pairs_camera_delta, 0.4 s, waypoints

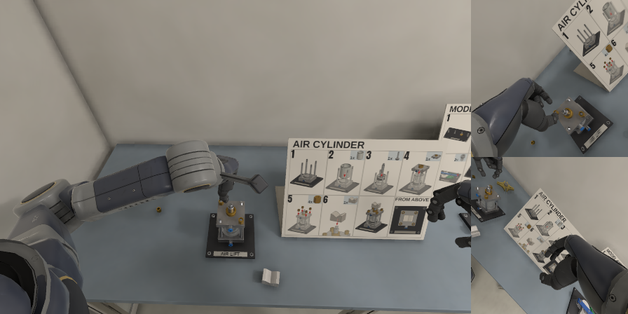R 378 124 408, 0 71 71, -26 -68 68, 34, tips 15 22 125, 23 71 125, 6 71 125, -10 41 66, -21 39 60. L -19 86 574, 0 70 71, -30 68 -67, 12, tips 16 -28 124, 15 -65 125, 7 -43 74, -10 -40 66, -22 -39 59. Base. Head 15 45. Camera 667, 0 -70 -71

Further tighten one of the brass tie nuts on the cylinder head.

R: position x=-1 y=-1 z=+0 rotation rx=+0.0 ry=+0.0 rz=+0.0 grip=-1 thumb thumb_x=+0 thumb_y=+0 thumb_z=+0 index index_x=+0 index_y=+0 index_z=+0 ring ring_x=+0 ring_y=+0 ring_z=-1 little little_x=+0 little_y=+0 little_z=+0 | L: position x=-22 y=+15 z=+47 rotation rx=-0.3 ry=-7.2 rz=-7.3 thumb thumb_x=+0 thumb_y=+0 thumb_z=+0 index index_x=+0 index_y=+0 index_z=+0 middle middle_x=+0 middle_y=+0 middle_z=-1 ring ring_x=+0 ring_y=+0 ring_z=+0 little little_x=+0 little_y=+0 little_z=+0 | base forward=+0 left=+0 turn_left=+0.0 | head pan=+0.0 tilt=-0.1
